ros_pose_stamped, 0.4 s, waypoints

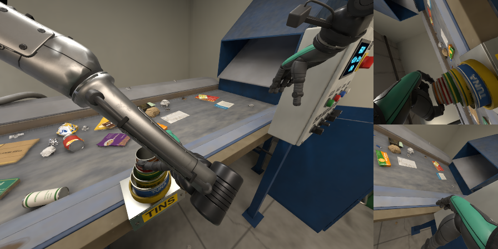R 536 -263 390, 0 0 -100, 100 0 0, 96, tips 15 -12 123, 21 106 124, 4 106 125, -13 107 122, -28 104 102. L 395 130 261, 18 93 -31, -98 16 -6, 33, tips 15 -20 124, 15 -91 126, 6 -45 63, -10 -43 56, -22 -42 51. Base. Camera 144 5 503, 87 6 -50, 6 -100 -1
right_pose: {position: {x: 0.5360, y: -0.2633, z: 0.3897}, orientation: {x: -0.707, y: -0.707, z: 0.000, w: 0.000}}
right_gripper: {position: 0.0960}
right_thumb: {thumb_x: 0.0149, thumb_y: -0.0120, thumb_z: 0.1231}
right_index: {index_x: 0.0211, index_y: 0.1057, index_z: 0.1242}
right_middle: {middle_x: 0.0039, middle_y: 0.1062, middle_z: 0.1253}
right_ring: {ring_x: -0.0125, ring_y: 0.1067, ring_z: 0.1216}
right_little: {little_x: -0.0282, little_y: 0.1044, little_z: 0.1022}
left_pose: {position: {x: 0.3947, y: 0.1300, z: 0.2614}, orientation: {x: -0.539, y: 0.606, z: 0.358, w: 0.463}}
left_gripper: {position: 0.0331}
left_thumb: {thumb_x: 0.0152, thumb_y: -0.0198, thumb_z: 0.1239}
left_index: {index_x: 0.0154, index_y: -0.0909, index_z: 0.1262}
left_middle: {middle_x: 0.0064, middle_y: -0.0447, middle_z: 0.0629}
left_ring: {ring_x: -0.0099, ring_y: -0.0429, ring_z: 0.0562}
left_little: {little_x: -0.0217, little_y: -0.0417, little_z: 0.0512}
base: {forward: 0.0000, left: 0.0000, turn_left: 0.000}

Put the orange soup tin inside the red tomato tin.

right_pose: {position: {x: 0.5357, y: -0.2632, z: 0.3891}, orientation: {x: -0.707, y: -0.707, z: 0.000, w: 0.000}}
left_pose: {position: {x: 0.3947, y: 0.1298, z: 0.2554}, orientation: {x: -0.535, y: 0.608, z: 0.361, w: 0.462}}
left_gripper: {position: 0.0179}
left_thumb: {thumb_x: 0.0163, thumb_y: -0.0364, thumb_z: 0.1202}
left_index: {index_x: 0.0162, index_y: -0.0731, index_z: 0.1263}
left_middle: {middle_x: 0.0064, middle_y: -0.0447, middle_z: 0.0628}
left_ring: {ring_x: -0.0100, ring_y: -0.0428, ring_z: 0.0560}
left_little: {little_x: -0.0211, little_y: -0.0408, little_z: 0.0519}
base: {forward: -0.0001, left: 0.0001, turn_left: -0.001}
